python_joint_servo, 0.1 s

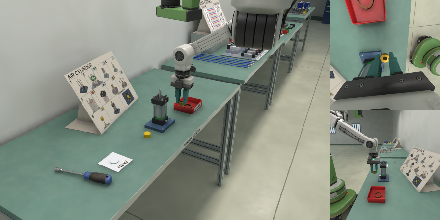R joints 64 87 -122 78 -87 58 84, 788 -223 114, 1 0 -100, -94 -35 0, 25. Torso joints 570. Base. Camera -52 676 684, 65 -61 -45, -68 -73 1
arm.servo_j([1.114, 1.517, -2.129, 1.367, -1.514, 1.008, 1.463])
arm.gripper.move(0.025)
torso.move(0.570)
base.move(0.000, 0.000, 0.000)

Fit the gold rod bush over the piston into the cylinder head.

arm.servo_j([1.092, 1.592, -2.082, 1.432, -1.471, 1.064, 1.542])
arm.gripper.move(0.000)
